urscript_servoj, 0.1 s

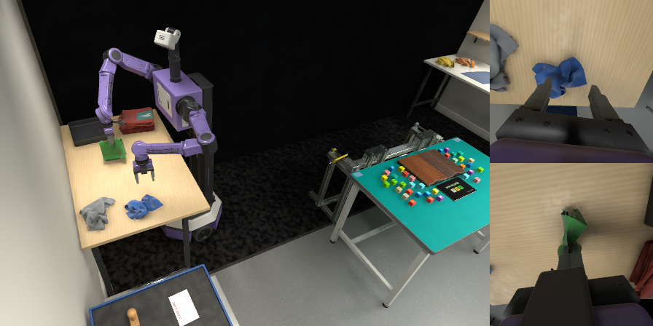R joints 127 7 36 102 -35 -52 78, 465 -67 951, 0 0 -100, -12 -99 0, 4. L joints 98 83 73 121 56 97 -97, 411 353 965, 0 0 -100, -97 25 0, 70. Torso joints 810. Base. Camera 761 1651 2219, -47 -60 -65, -83 56 8
servoj([2.2209, 0.1297, 0.6255, 1.7839, -0.6108, -0.9054, 1.3683]) # right
rq_move(244) # right
servoj([1.7034, 1.4552, 1.2663, 2.1070, 0.9799, 1.7015, -1.6911]) # left
rq_move(65) # left
set_torso([0.810])
set_base([0.000, 0.000, 0.0000])

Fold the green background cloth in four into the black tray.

sync()
